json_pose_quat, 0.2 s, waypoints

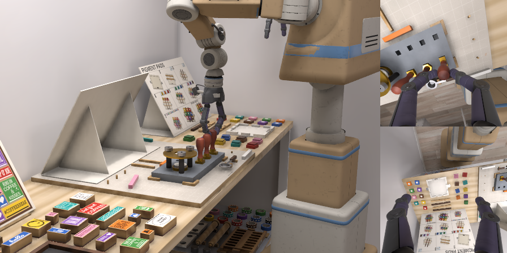R 287 -195 401, 0 0 -100, 0 100 0, 126, tips 0 -74 146, 0 74 147. L 296 227 111, 0 0 -100, -13 -99 0, 21, tips 0 19 145, 0 -18 146. Base. Camera -598 1701 540, 54 -81 -23, -83 -56 1
{"right": {"position": [0.287, -0.195, 0.401], "rotation": [0.001, -0.001, -1.000, 0.000], "gripper": 0.126, "thumb": [0.000, -0.074, 0.146], "index": [0.000, 0.074, 0.147]}, "left": {"position": [0.296, 0.227, 0.111], "rotation": [0.002, -0.998, 0.064, 0.001], "gripper": 0.021, "thumb": [0.000, 0.019, 0.145], "index": [0.000, -0.018, 0.146]}, "base": [0.000, 0.000, 0.000]}

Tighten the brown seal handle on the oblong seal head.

{"right": {"position": [0.287, -0.196, 0.401]}, "left": {"position": [0.296, 0.226, 0.111], "rotation": [0.000, -0.943, 0.333, -0.001], "gripper": 0.006, "thumb": [0.000, 0.006, 0.140], "index": [0.000, 0.000, 0.138]}}
